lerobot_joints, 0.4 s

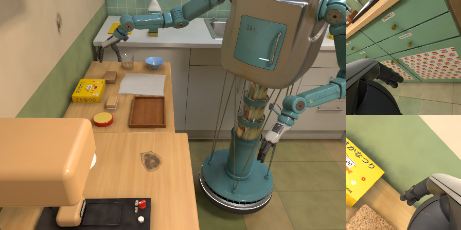R joints 5 53 16 69 35 -56 24, 397 -692 925, 0 0 -100, 69 -72 0, 86, tips 15 -4 124, 24 96 127, 6 97 125. L joints -22 25 -22 112 -11 -48 39, 290 220 774, 0 0 -100, -100 0 0, 96, tips 15 12 123, 21 -106 124, 4 -106 125. Torso joints 411. Camera 1169 469 1519, -61 -54 -58, -68 73 3
{"right_j1.pos": 5.2, "right_j2.pos": 52.8, "right_j3.pos": 15.8, "right_j4.pos": 68.8, "right_j5.pos": 34.9, "right_j6.pos": -56.3, "right_j7.pos": 24.2, "right_grip.pos": 89, "right_thumb_x.pos": 15.2, "right_thumb_y.pos": -4.0, "right_thumb_z.pos": 124.2, "right_index_x.pos": 23.6, "right_index_y.pos": 95.8, "right_index_z.pos": 127.2, "right_middle_x.pos": 6.1, "right_middle_y.pos": 97.5, "right_middle_z.pos": 125.3, "left_j1.pos": -21.7, "left_j2.pos": 25.1, "left_j3.pos": -21.9, "left_j4.pos": 112.2, "left_j5.pos": -11.2, "left_j6.pos": -48.3, "left_j7.pos": 39.4, "left_grip.pos": 100, "left_thumb_x.pos": 15.2, "left_thumb_y.pos": 11.9, "left_thumb_z.pos": 123.1, "left_index_x.pos": 21.2, "left_index_y.pos": -105.6, "left_index_z.pos": 124.3, "left_middle_x.pos": 4.1, "left_middle_y.pos": -106.2, "left_middle_z.pos": 125.3, "t1.pos": 410.8}

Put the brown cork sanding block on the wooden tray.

{"right_j1.pos": 6.5, "right_j2.pos": 51.7, "right_j3.pos": 14.4, "right_j4.pos": 65.8, "right_j5.pos": 34.8, "right_j6.pos": -53.7, "right_j7.pos": 22.6, "right_grip.pos": 90, "right_thumb_x.pos": 15.3, "right_thumb_y.pos": -3.1, "right_thumb_z.pos": 124.7, "right_index_x.pos": 23.7, "right_index_y.pos": 100.2, "right_index_z.pos": 125.3, "right_middle_x.pos": 6.1, "right_middle_y.pos": 97.7, "right_middle_z.pos": 125.3, "left_j1.pos": -21.6, "left_j2.pos": 25.1, "left_j3.pos": -21.9, "left_j4.pos": 112.1, "left_j5.pos": -11.3, "left_j6.pos": -48.2, "left_j7.pos": 39.4, "left_grip.pos": 100, "left_thumb_x.pos": 15.2, "left_thumb_y.pos": 11.9, "left_thumb_z.pos": 123.1, "left_index_x.pos": 21.2, "left_index_y.pos": -105.6, "left_index_z.pos": 124.3, "left_middle_x.pos": 4.1, "left_middle_y.pos": -106.1, "left_middle_z.pos": 125.3, "t1.pos": 410.7}
